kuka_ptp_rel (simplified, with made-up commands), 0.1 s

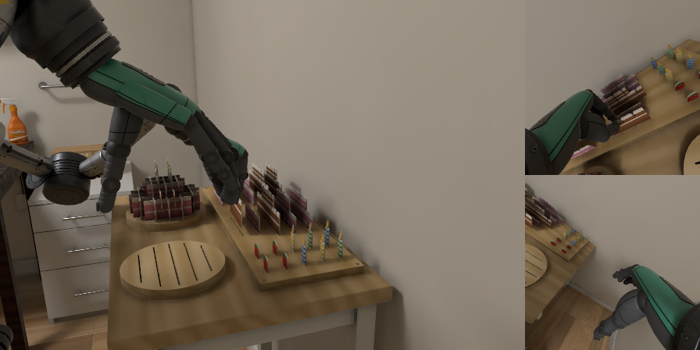R joints 67 64 -19 133 72 -107 49, 432 -244 214, 0 0 -100, 100 0 0, 96, tips 15 -12 123, 21 106 124, 4 106 125, -13 107 122, -28 104 102. L joints 55 29 -32 109 23 -95 39, 596 156 71, 9 0 -100, -99 -7 -9, 0, tips 15 -41 124, 16 -53 126, 7 -44 70, -10 -40 62, -21 -39 56. Torso joints 180. Base. Camera 399 -671 355, 29 92 -28, 95 -30 -1

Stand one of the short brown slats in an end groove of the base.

R: PTP_REL {A1 0.08, A2 -0.06, A3 -0.06, A4 0.00, A5 -0.03, A6 -0.06, A7 0.03}
L: PTP_REL {A1 0.64, A2 -1.23, A3 -1.26, A4 1.73, A5 -1.32, A6 -2.17, A7 1.34}
L: SET_middle({middle_x 0.0, middle_y -0.1, middle_z -1.7})
L: SET_ring({ring_x 0.1, ring_y 0.1, ring_z -1.7})
